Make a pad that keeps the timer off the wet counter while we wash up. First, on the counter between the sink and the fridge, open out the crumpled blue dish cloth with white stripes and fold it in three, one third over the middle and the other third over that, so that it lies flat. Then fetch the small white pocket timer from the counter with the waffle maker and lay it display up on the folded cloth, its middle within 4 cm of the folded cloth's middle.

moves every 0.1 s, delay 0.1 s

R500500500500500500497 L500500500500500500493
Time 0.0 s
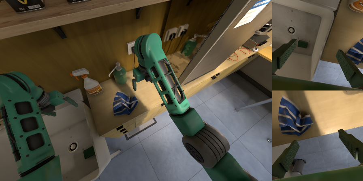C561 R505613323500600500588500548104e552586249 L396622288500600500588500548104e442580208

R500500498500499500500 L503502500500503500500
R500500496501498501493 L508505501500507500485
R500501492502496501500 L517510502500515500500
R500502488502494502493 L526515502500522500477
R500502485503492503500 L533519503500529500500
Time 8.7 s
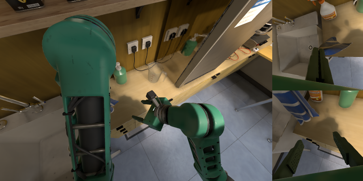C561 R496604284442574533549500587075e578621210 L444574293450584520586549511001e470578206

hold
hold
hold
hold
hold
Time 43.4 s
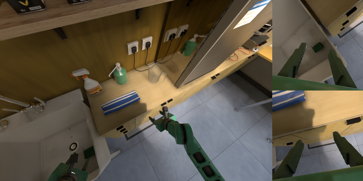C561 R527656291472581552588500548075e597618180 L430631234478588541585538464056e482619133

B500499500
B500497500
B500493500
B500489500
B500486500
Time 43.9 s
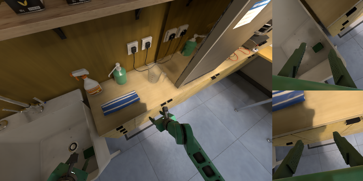C561 R527657290472581551588500548075e597618180 L430631234478588541585538464056e483619134

B500482500
B500478500
B500475501
B500472501
B500468500
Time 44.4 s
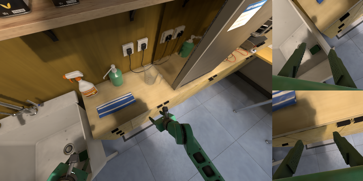C561 R527657291472581551588500548075e598618181 L430631234478588541585538464056e484619134

B500464500
B500461500
B500458501
B500455501
B500452500
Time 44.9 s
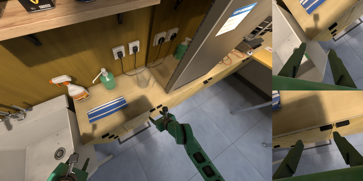C561 R527657290472581551588500548075e597618180 L430631234478588541585538464056e482619133

B500449500
B500447500
B500444501
B499441501
B499438501
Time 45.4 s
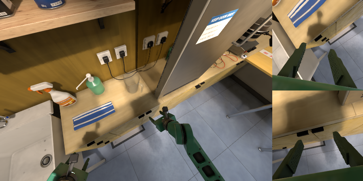C561 R527657290472581551588500548075e597618180 L430631234478588541585538464056e482619133

B500436501
B500434501
B500433500
B499431500
B499429501
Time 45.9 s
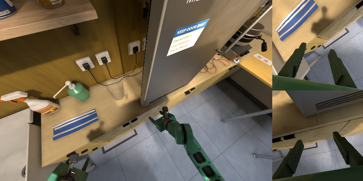C561 R527657291472581552588500548075e597618180 L430631234478588541585538464056e482619133

B500427501
B500426501
B499424501
B499423501
B499422500
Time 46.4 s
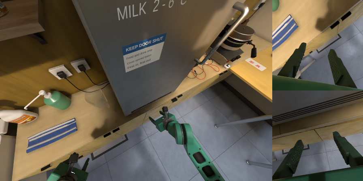C561 R527657291472581552588500548075e597618180 L430631234478588541585538464056e482619133

B499423500
B499421501
B500422501
B499421501
B499422501
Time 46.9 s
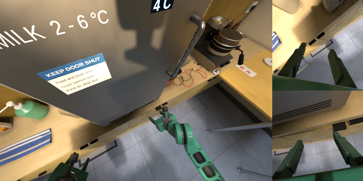C561 R527657291472581551588500548075e600618182 L430631234478588541585538464056e486619135

B499420501
B499421501
B499422501
B499422501
B499423500
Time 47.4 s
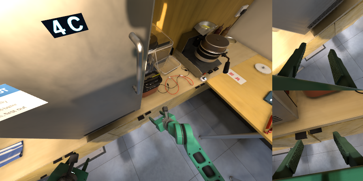C561 R527656291472581551588500548075e597618180 L430631234478588541585538464056e482619133

B499425500
B499426501
B499427501
B498428501
B498430501
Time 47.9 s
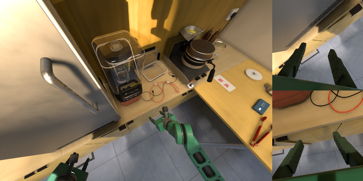C561 R527656291472581552588500548075e600618182 L430631234478588541585538464056e485619135

B499431501
B499434500
B499436500
B499438501
B499440501
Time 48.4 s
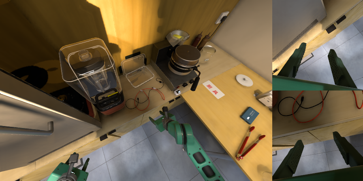C561 R527657291472581551588500548075e600618181 L430631234478588541585538464056e485619135

B498444501
B498446500
B499449500
B499451500
B499454501
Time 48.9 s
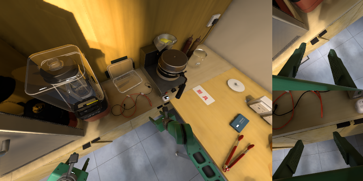C561 R527657290472581551588500548075e599618181 L430631234478588541585538464056e484619135

B499458501
B499461501
B499464500
B500467500
B500471500
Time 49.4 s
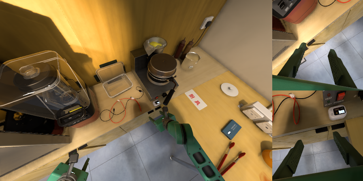C561 R527656291472581551588500548075e598618181 L430631234478588541585538464056e484619134

B499474500
B499478500
B499482500
B500485501
B500488501
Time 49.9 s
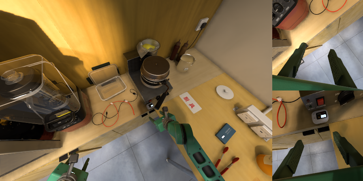C561 R527656291472581551588500548075e597618180 L430631234478588541585538464056e483619134

B500492500
hold
hold
hold
hold
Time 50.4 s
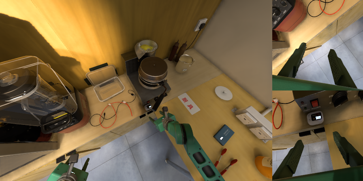C561 R527657290472581551588500548075e597618180 L430631234478588541585538464056e482619133

hold
R498502504501500500500
R495505509502501501500
R492509516503502502500
R491512519504502502500
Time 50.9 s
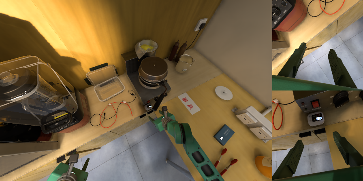C561 R526658293471580553588500547075e596620182 L430631234478588541585538464056e482619133

R491511518504502502500
R493508513
R497504507
R499501503501500500500
hold
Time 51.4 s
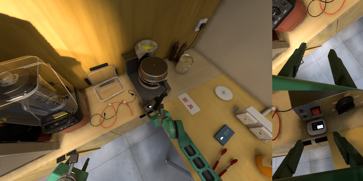C561 R522662299471577557589500545075e593623185 L430631234478588541585538464056e482619133

hold
hold
R499502504
R496505509500500500497
R493509516
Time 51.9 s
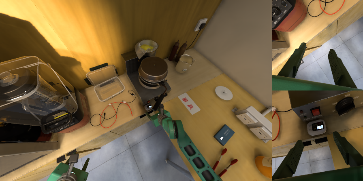C561 R522662300471577557589500546075e593623186 L430631234478588541585538464056e482619133

R490511520
R490511521
R490509519
R493506514
R496504509
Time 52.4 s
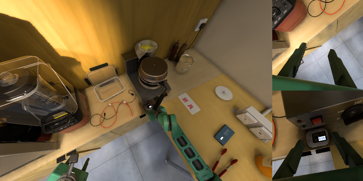C561 R517667309471577557589500546072e587628194 L430631234478588541585538464056e482619133

R498502505
hold
hold
R500500499500500500477
hold
